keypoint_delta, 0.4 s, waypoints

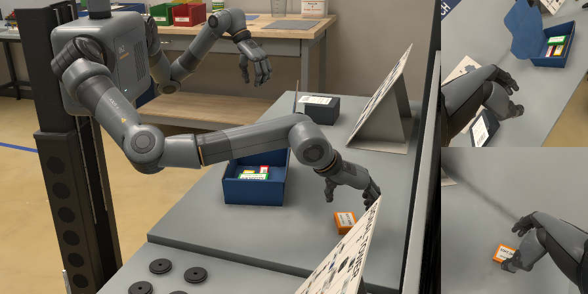R 274 592 1001, 2 94 34, 100 0 -7, 69, tips 17 4 123, 27 90 125, 6 90 125, -16 90 121. L 85 465 1584, 0 100 0, -68 0 74, 34, tips 17 -22 123, 26 -72 125, 6 -72 124, -15 -71 121. Base. Camera 1477, -2 41 91, 100 5 0

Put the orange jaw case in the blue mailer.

R499561501494499499503499500t500500500i500500500m500500500r500500500 L500500500t500500500i500500500m500500499r500501500 B500500500
